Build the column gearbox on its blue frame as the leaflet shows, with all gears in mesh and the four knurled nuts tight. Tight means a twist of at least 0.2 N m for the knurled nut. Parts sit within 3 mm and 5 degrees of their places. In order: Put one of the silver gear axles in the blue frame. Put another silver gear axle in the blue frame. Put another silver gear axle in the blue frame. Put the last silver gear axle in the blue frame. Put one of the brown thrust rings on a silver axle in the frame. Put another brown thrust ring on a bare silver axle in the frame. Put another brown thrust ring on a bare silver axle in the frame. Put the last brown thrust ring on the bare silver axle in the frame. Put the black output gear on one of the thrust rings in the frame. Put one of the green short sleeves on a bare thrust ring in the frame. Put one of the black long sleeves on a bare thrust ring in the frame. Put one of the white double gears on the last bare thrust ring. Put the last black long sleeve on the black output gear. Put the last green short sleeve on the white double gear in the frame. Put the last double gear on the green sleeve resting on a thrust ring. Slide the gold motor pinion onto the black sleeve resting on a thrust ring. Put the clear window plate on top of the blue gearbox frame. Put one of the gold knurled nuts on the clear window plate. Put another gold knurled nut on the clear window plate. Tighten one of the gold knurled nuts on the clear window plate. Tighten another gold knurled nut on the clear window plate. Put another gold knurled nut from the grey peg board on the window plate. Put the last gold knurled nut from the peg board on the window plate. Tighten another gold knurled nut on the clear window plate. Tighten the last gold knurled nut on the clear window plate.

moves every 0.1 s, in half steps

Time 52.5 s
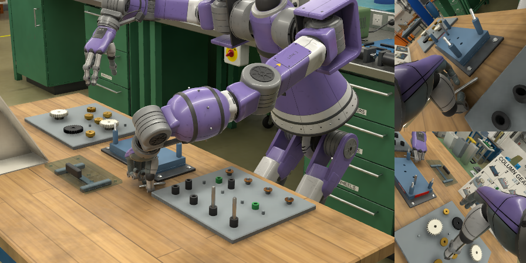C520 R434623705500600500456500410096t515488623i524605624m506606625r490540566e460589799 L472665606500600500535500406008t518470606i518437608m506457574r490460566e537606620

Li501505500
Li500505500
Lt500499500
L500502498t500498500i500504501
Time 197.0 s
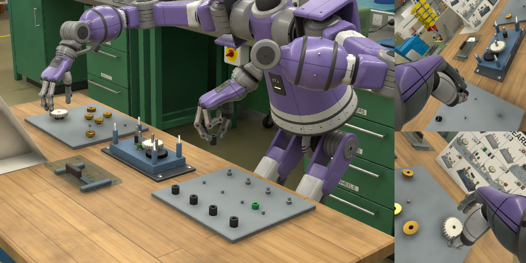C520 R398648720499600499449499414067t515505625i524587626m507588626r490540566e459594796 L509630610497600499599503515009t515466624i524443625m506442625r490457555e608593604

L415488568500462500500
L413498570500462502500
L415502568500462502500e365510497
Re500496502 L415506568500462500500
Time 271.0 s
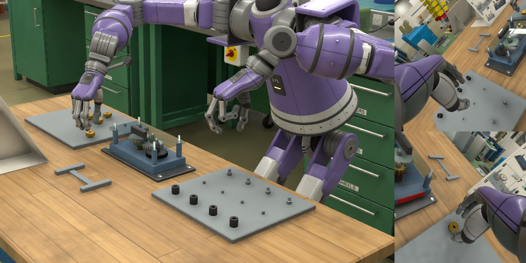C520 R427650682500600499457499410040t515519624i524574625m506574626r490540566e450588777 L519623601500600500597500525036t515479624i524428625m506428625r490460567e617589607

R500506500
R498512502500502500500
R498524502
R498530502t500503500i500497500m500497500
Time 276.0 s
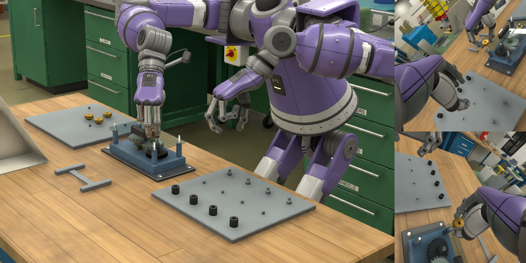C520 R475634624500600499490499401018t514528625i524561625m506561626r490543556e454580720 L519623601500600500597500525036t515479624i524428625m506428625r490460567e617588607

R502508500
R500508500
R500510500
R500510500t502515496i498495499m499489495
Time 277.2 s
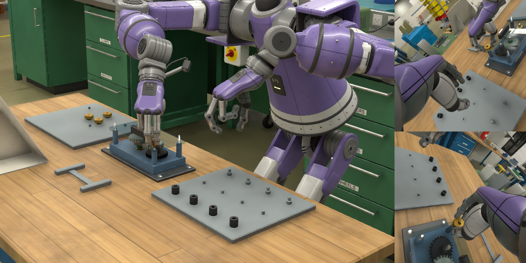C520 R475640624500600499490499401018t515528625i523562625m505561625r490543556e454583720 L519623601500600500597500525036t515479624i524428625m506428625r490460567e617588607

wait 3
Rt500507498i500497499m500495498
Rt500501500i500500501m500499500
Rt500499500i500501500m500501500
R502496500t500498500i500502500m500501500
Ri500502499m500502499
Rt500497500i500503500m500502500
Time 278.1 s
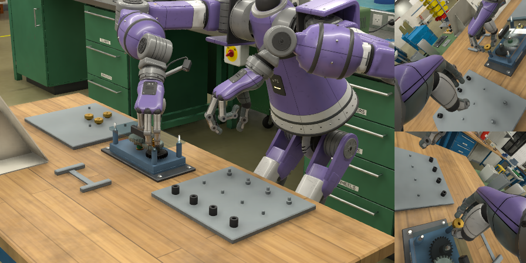C520 R476639624500600499490499401023t515526625i524564625m505564626r490543556e454583720 L519623601500600500597500525036t515479624i524428625m506428625r490460567e617588607

Rt500493500i500509500m500510499r500499504
Ri500510500m501511500r500498506
Rm501508500r500497507
Rr500499505
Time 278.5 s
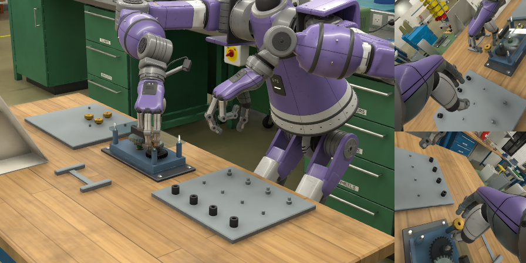C520 R476639624500600499490499401040t515519625i524574625m506574625r490540562e454583720 L519623601500600500597500525036t515479624i524428625m506428625r490460567e617588607

R500492500r500499504
R500480502
R497474506
R491474513t500501500r500500501
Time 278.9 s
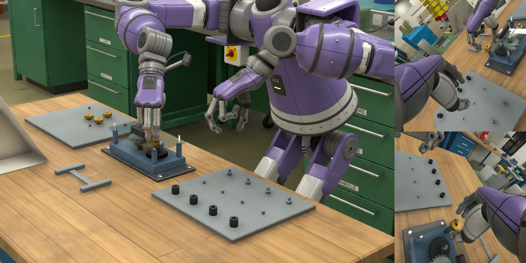C520 R475635625500600499490499401041t515519625i524574625m506574626r490540565e454581720 L519623601500600500597500525036t515479624i524428625m506428625r490460567e617588607

R480476534500498500500e486482536
R466482560e477482563
R455490581500496500500
R450494592502494500500
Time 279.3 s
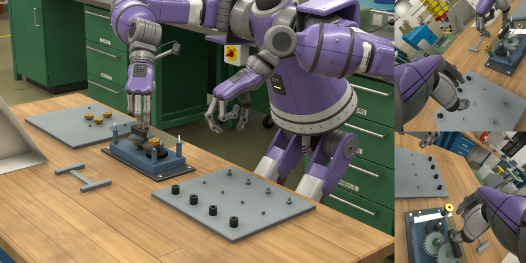C520 R468632639500600498492498400040t515520625i524574625m506574626r490540566e450579733 L519623601500600500597500525036t515479624i524428625m506428625r490460567e617588607

R448498594502494500500
R448498594502492500500e487506600
R446500598502490500500e493506605
R446500598502490498500e501506602
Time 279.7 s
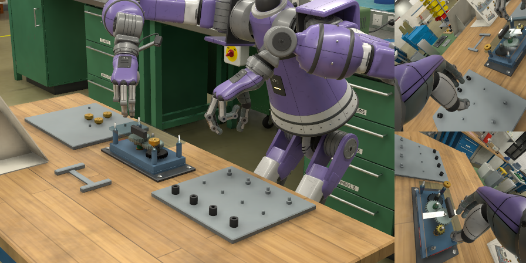C520 R456631659499600499498499400040t515520625i524574625m506574626r490540566e447580755 L519623601500600500597500525036t515479624i524428625m506428625r490460567e617588607

R448500596502490498500e508508596
R446500596500488500500
R446504596502488500500
R446502596502490500500
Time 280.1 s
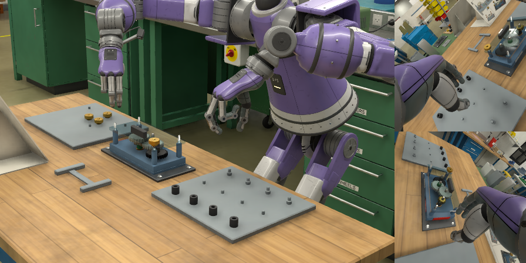C520 R445632680500600499506499400040t515520625i524574625m506574626r490540566e450583776 L519623601500600500597500525036t515479624i524428625m506428625r490460567e617588607

R446502596502490500500
R448508596502490500500
R450522590502492500500
R453538586500492500500
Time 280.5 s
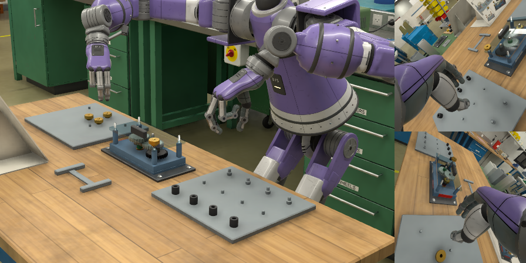C520 R434635700500600499513499401040t515520625i524574625m506574626r490540566e456586791 L519623601500600500597500525036t515479624i524428625m506428625r490460567e617588607

R460556573500494500500
R471570551502496500500
R485564528502496500500
R493548511
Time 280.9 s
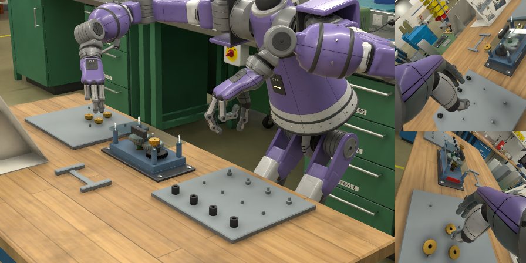C520 R429647710500600499516499401040t515520625i524574625m506574626r490540566e459590796 L519623601500600500597500525036t515479624i524428625m506428625r490460567e617588607

R498526502
R500510500
hold
hold
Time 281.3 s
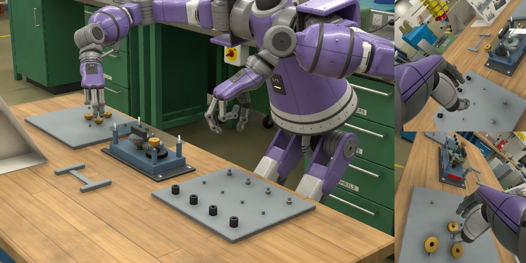C520 R429650710500600500516500401040t515520625i524574625m506574626r490540566e459591796 L519623601500600500597500525036t515479624i524428625m506428625r490460567e617588607

R500506502e500496502 L489502505
R502514502e500494502 L473504513
R500522502 L447506528500498500500
R500528502t500504500i500497500m500497500 L426508538500496500500
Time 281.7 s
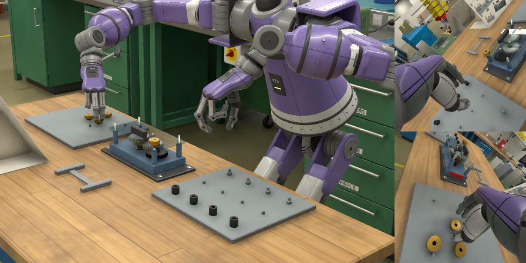C520 R429653710500600500516500401039t515520625i524574625m506574626r490540566e458590796 L511624605500600500597500526036t515479624i524428625m506428625r490460567e611589605

R500528500t500506500i500495500m500494500 L409510548500494500500
R500518500i500495500 L403512551500494500500
R500508500t500505500i500495500m500494500 L401514553500494500500
Rt500505500i500495500m500494500 L403516551500494500500e389508498
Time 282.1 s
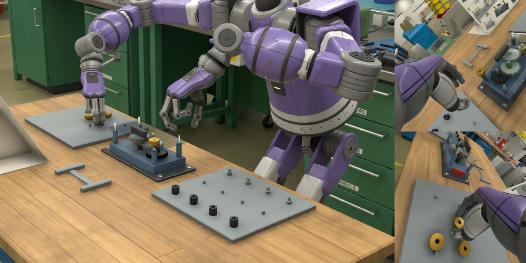C520 R429657710500600500516500401026t515526625i524568625m506567626r490540566e458591795 L491627616500600500595500530036t515479624i524428625m506428625r490460567e588593601

Rt500505500i500495500m500494500 L407520548
Rt500505500i500495500m500494500 L422524541498496502500
Rt500500499i500495500m500499500 L449528528
Ri500494500 L471524515500498502500
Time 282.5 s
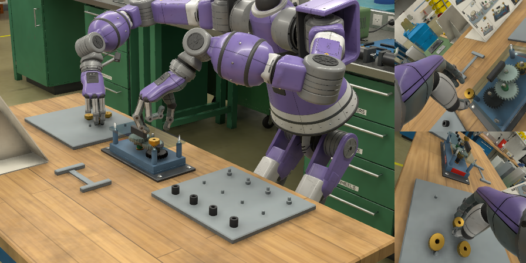C520 R429657710500600500516500401021t515528625i524563626m506564626r490540566e458591795 L476632623500600500595500532036t515479624i524428625m506428625r490460567e569595603

Rt500507498i500498499m500496498 L490514505
Rt501514497i499497498m500493497r500500497
Rt501515497
Rt501513497i499496499r500500497
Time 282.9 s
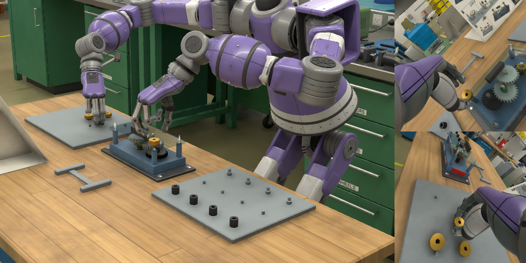C520 R429657710500600500516500401019t515530624i524563625m507563626r490540563e458591795 L476633624500600500595500533036t515479624i524428625m506428625r490460567e568596603

Rt501511497i499495499r500500497 L500500500
R500490500r500500497 L500506500
R500480500 L500512500500498498500
R500462500t500511497r500501497 L500522500
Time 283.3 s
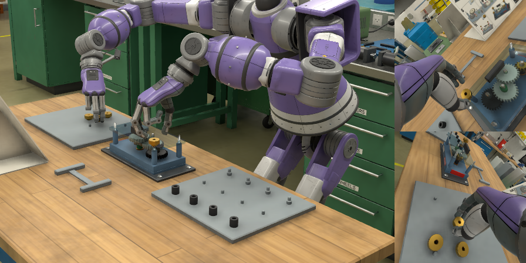C520 R429654710500600500516500401019t516530624i524563625m507563626r490540560e458591796 L476635624500600500594500533036t515479624i524428625m506428625r490460567e568597603

R502446498 L500528500500500500500
R507426489 L500526500
R516416480r500501498 L502518500t500498500i500503500m500502500
R530420464 Lt500496500i500505500m500504500
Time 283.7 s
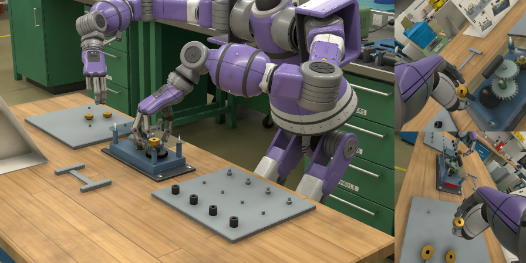C520 R432638707500600499516499401019t516530624i524563625m507563626r490542558e459588796 L476640624500600500594500533035t515478624i524429625m506429625r490460567e568599603

R543430449 Lt500496500i500505500
R551450436r500501499 Lt500496500i500505500m500504500
R560468425e475482454 Lt500496500i500505500m500504500
R567484418e474482447 Li500505500m500504500e500494498
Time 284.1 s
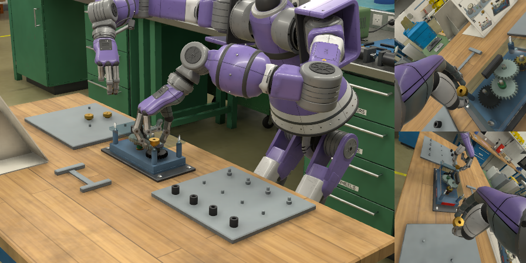C520 R443629693500600500516500401019t516530624i524563625m507563626r490543556e455584789 L476640624500600500594500533024t515473624i524435625m506434625r490460567e569600603

R568494420498500500500e476486442 L500500500t500496500i500505500m500504500
R567500418r500501499 Lt500496500i500501500m500504500
R562508423 Lt500501500m500504500
R555514434 Lt500498499i499503499m500501500r500500499
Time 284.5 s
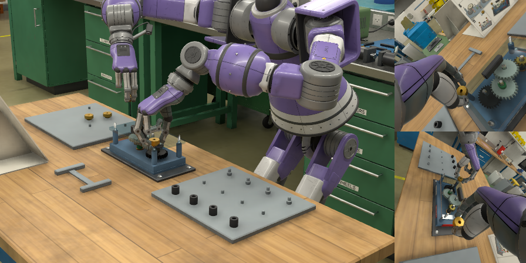C520 R457629676500600499516499401019t516530624i524563625m507563626r490544556e450582776 L476640624500600500594500533021t515472625i524436626m506437625r490460567e568599603

R544518447t500512497i499494498m499493497 Lt500492498i499507498m500502499r500500498
R527518469t500514496m499492497 Lt501489497m500503498r500500497
R514516484t500511497i499495498m500493497 Lr500500497
R504512496m500494498 Li499507498m500504498r500500497
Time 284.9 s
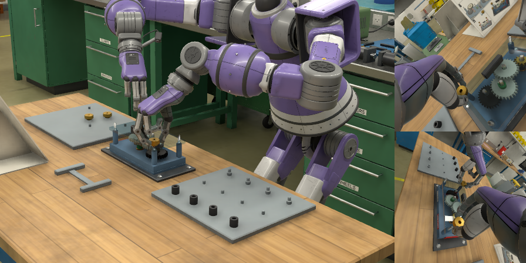C520 R462633670500600499516499401018t515530624i524563625m506563625r490544555e448583768 L476640624500600500594500533019t515471624i524438626m506437625r490460563e568599603

Lr500500497
R500500500 Lr500500497
Lt501490498r500500497
Lr500499497
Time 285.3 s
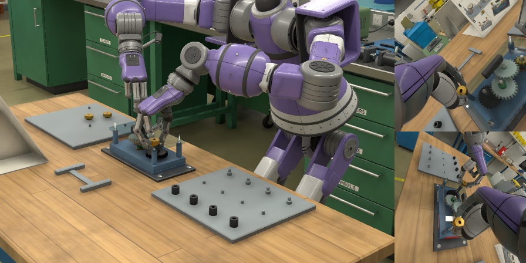C520 R462633670500600499516499401019t515530624i524563625m506563626r490544555e448583768 L476640624500600500594500533019t515471624i524438625m506437625r490460560e569599603

R500502500 Lt501489497r500499497
R500506500 Lm500505498
R500510502e500498502 Li499508498r500499498
R500510502e500498504 Lt501489497
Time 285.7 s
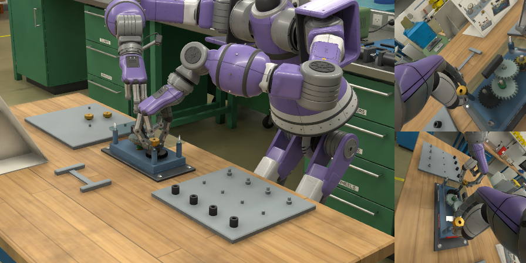C520 R462634670500600499516499401019t515530624i524563625m506563626r490544555e448583768 L476640624500600500594500533019t515471624i524438625m506437624r490459557e569599603

R500508502 L500500500t501488497r500499499
R500510500
R500510500 Lr500499499
R502508500 Lt501487496
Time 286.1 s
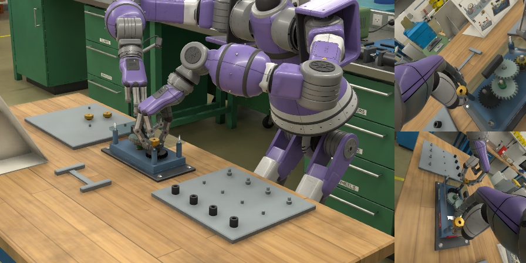C520 R462636670500600499516499401019t515530624i524563625m506563626r490544555e448584768 L476640624500600500594500533018t515471624i525438626m506437624r490457556e569599603

R502508500
R500508500 Li498508497
R500508500
R500508500
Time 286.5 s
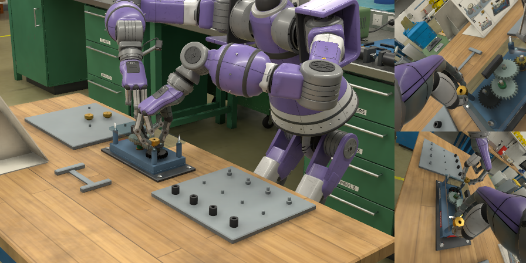C520 R462638670500600499516499401019t515530624i524563625m506563626r490544555e448585768 L476640624500600500594500533018t515471624i524438625m506437624r490457555e569599603

R500508500t499511497i500496499
R500508500
hold
hold
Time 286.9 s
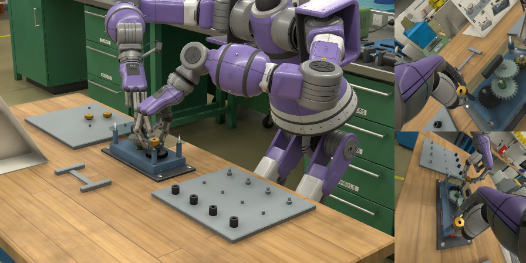C520 R462640670500600499516499401018t514530624i524563625m506563626r490544555e448585768 L476640624500600500594500533018t515471624i524438625m506437624r490457555e569599603

hold
R500498498500520500500t501513497i499495499m500492497 L500500500500522500500t502485496i498509498m500506498
R500500496502544500500t501514496m500491496 L502500500498544500500t502483495i498510497m500507497
R500500496502568502500t501516495i499494498 L502500498500568500500
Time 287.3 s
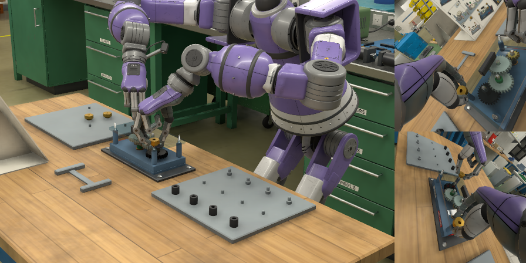C520 R462640670500600500500500400018t514529625i524562625m506563626r490544555e448585767 L476640624500600499598500518018t516470624i524438626m506437625r490457555e570599603

R500500498502584502500t502519494i498493498m500490496 L500502498500582500500i498511496
R500500498500592500500t502520494 L500502498500592500500m499508497
R500500498500598500500 L500502498500596500500
R500500498500600500500i499493498m499490496 L500502498500600500500
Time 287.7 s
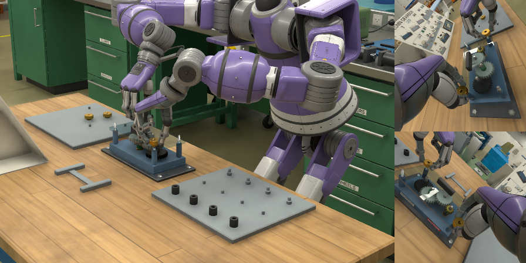C520 R462640670501600500432501426018t514530624i523562625m507563625r490544555e446586759 L476640624500600499585499447018t517470624i523438626m506438624r490457555e568600603

R500502498500602502500e501502401 L500502498500602500500
R500502498500602502500 L500502498500602500500
R502500498502600500500e518478393 L500502498500600500500
R502502498502602500500e527442396 L498502498500602498500
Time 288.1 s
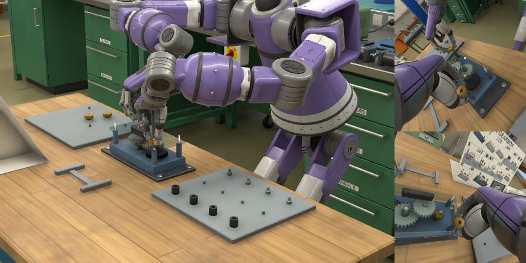C520 R462640670501600499400501493018t513530624i524562625m506563626r490544555e448585738 L476640624499600500524500403018t517470624i523437626m505438624r490457555e552600609

R502502498502602502500t504520494e534426406 L498502498500602498500t499483495m500506498
R500500500502588500500e534436426 L500502500498588498500
R500500500502570500500t505517495e532450444 L500502500498570498500t498485496i499511497m500505498
R500500500502550500500t501508498i499497499m500495498e524466463 L500502500498550498500t499493498i500505499m500503499
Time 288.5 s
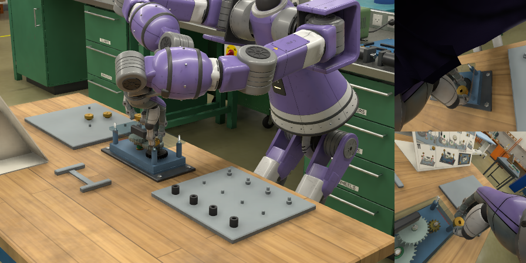C520 R462640670500600500413500549018t514530624i524562625m506563626r490544555e455572723 L476640624499600501466501406018t516470624i524438626m505438624r490457555e534595620

R502500498502530500500t499500500i500499500m500501500 L500502500498530498500t501500500i500499500m500500499
R502500498502500498500t499499500i500501500e510478495 L500502498498498498500t501501500i499498500m500499500e500488498
R500502500502466498500t499498500i500501500m500501500e502472514 L500502498498464498500t501501500i499498500m500498500e531492470
R500500500500428500500t500498500i500502500m500502500 L502502498498430500500t500502500i499498500m500498500
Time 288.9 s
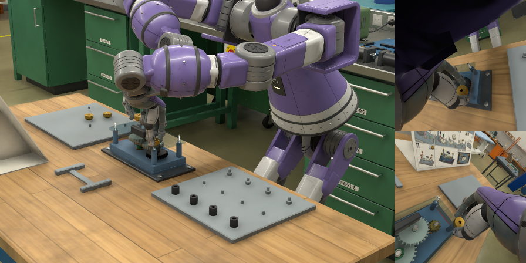C520 R462640670500600500409500541022t513528625i524564625m506566626r490544555e457567721 L475640623500600500476500403022t517472624i524435626m505436625r490457555e533593620

R500500500500400500500t500496500i500504500m500504500 L502502500500400500500t500504500i500497500m500496500
R500500502500386498500t501494500i500506500m500506500r500498504 L502498500502384500500t499505500i500494499m500494500r500502504
R500500502500384498500t501496500m500504500r500499505 L502498500502380500500t498503500r500501505
R500500502500390500500r500499505e478502607 L500498500502388500500t498502500i500497500m501497501r500501505
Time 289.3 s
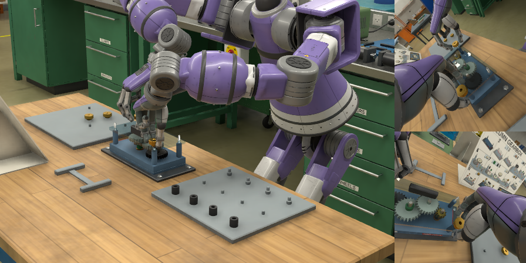C520 R463640669500600501405501470032t514523625i524569625m506571626r490542558e451565738 L476640623500600499546499411031t517476624i524430625m505430625r490458558e555598607

R500500502500392500500t501500500m500500499r500499506 L500498500502392502500r500501506
R500500502500398500500e492508595 L502498502500398502500i500501500r500501505
R498500502500404498500r500499504 L502498502500404502500r500501505
R498500502500412498500r500499502 L500500502502410502500
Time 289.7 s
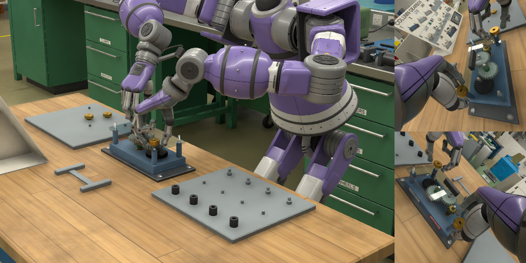C520 R463640670499600501452501412033t514523625i524570625m506571625r490541564e449566758 L476640623501600499594499467033t515477624i523430625m506429625r490459565e570595602

R498500500498422498500r500499502e504496538 L498500500502420502500e510486497
R496500500498428498500 L498500500500428502500
R496500498500434498500e497514512 L500500500500432502500
R498500498500436498500e489552509 L500500502500434500500
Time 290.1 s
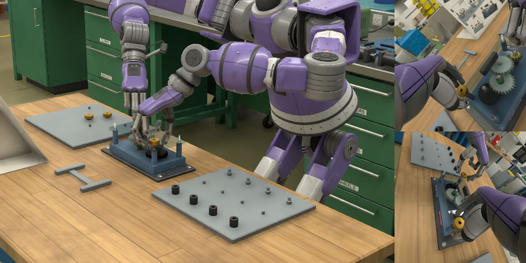C520 R463640670499600501505501400033t514523625i524570625m506571625r490540566e450567763 L476640623500600500598500522033t515477624i523430625m506429625r490460566e570594602

R498500498500430498500e484578504 L498500502500430500500
R498500500500426500500e487584491 L498500502500426500500e453496511
R498500500500422500500 L500500500500422498500
R500502500500406500500 L500500500500406498500
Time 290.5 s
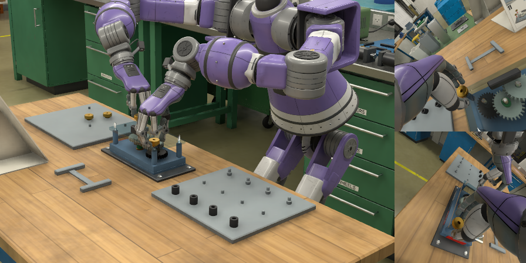C520 R462640670499600500556501417033t514523625i524570625m506571625r490540566e447582761 L476640624500600500572500570033t515477624i523430625m506429625r490460566e561593605

R500502498500396500500 L498502500500396498500e410506538
R500500498500406498500 L498500502500408498500e422494537
R500500498500428500500t501504500i500497500m500498500 L500500502500428498500t500498500i500502500m500503500e439474531
R502500500500452500500t501506500i500495500m500496500 L502500502500452498500t500496500i500504500m500505500e462470520
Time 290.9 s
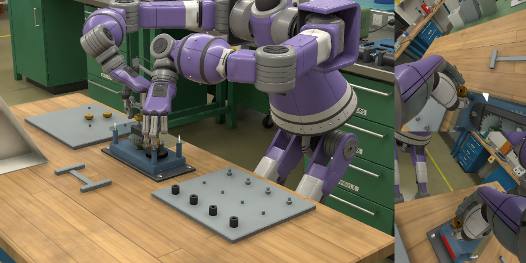C520 R462640670500600499596499473030t515525625i524569625m506570625r490540566e447587746 L476640624500600500509500600031t515476624i523431625m506431625r490460566e545592612

R500500500500472502500i500495500m500496500 L500500502500474498500t500496500i500504500m500505500
Rt500505500i500495500m500496500 L500500500500488500500t500496500i500504500m500505500
R500500500502496500500t500500499i500495500m500496500 Lt500496500i500504500m500505500
Ri500495500m500496500 Li500504500m500506500
